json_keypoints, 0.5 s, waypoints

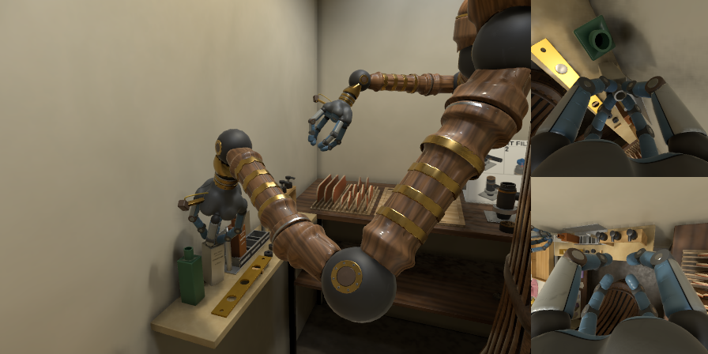R 588 -373 300, 46 42 -79, -58 -53 -62, 42, tips 0 -31 178, 31 0 179, 0 31 179, -31 0 179. L 711 199 145, 38 -18 -91, 88 37 30, 19, tips 0 19 177, 20 1 178, 1 -20 178, -19 -1 177. Base. Camera 201 961 552, 40 -88 -27, -91 -41 -4
{"right": {"points": [533.8, -423.5, 394.7, 606.6, -356.9, 319.6, 570.3, -390.0, 281.1], "thumb": [0.0, -31.2, 178.5], "index": [31.0, -0.1, 178.8], "middle": [0.0, 30.9, 178.6], "ring": [-30.8, -0.1, 178.8]}, "left": {"points": [665.6, 220.8, 253.4, 728.5, 206.7, 150.3, 694.3, 192.2, 138.7], "thumb": [0.0, 18.8, 177.4], "index": [19.7, 0.7, 178.0], "middle": [0.6, -19.7, 177.9], "ring": [-18.8, -0.9, 177.2]}, "base": [0.0, 0.0, 0.000]}

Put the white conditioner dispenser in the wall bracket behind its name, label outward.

{"right": {"points": [534.1, -423.4, 394.6, 606.9, -356.8, 319.5, 570.5, -390.1, 280.8], "thumb": [0.0, -30.6, 178.4], "index": [31.2, -0.1, 179.0], "middle": [0.0, 31.5, 178.8], "ring": [-31.2, -0.1, 178.9]}, "left": {"points": [641.2, 220.5, 284.0, 697.6, 204.4, 178.7, 676.2, 195.1, 171.5], "thumb": [0.0, 9.9, 172.5], "index": [3.6, -0.5, 169.0], "middle": [0.0, -4.1, 168.5], "ring": [-5.9, 0.2, 170.2]}, "base": [0.1, 0.0, 0.000]}
